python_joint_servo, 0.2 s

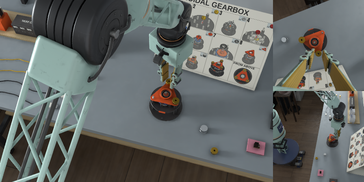R joints 13 44 94 0 42 14, 843 -184 122, 0 0 -100, 46 89 0, 32. Torso joints 165. Camera 158 -328 1204, 48 19 -86, 29 -96 -6
arm.servo_j([0.224, 0.769, 1.637, 0.004, 0.736, 0.252])
arm.gripper.move(0.032)
torso.move(0.165)

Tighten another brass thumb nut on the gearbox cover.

arm.servo_j([0.224, 0.769, 1.636, 0.004, 0.737, 0.113])
arm.gripper.move(0.012)
